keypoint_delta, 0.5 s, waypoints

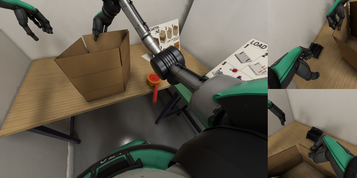R -200 229 518, -38 86 -35, -53 11 84, 0, tips 17 39 124, 21 51 126, 5 50 124, -13 47 121, -28 49 109. L -409 188 450, 0 100 0, -22 0 -97, 60, tips 15 -9 124, 21 -85 126, 4 -84 125, -12 -85 122, -28 -86 109. Base. Camera 1332, 3 79 61, 100 -3 0

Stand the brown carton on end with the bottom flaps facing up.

R501503499500501502500501502t503541476i497471484m500493497r502495498l500500500 L501499500498501495500501504t500500500i501500500m500500500r500500500l500500500 B500500500
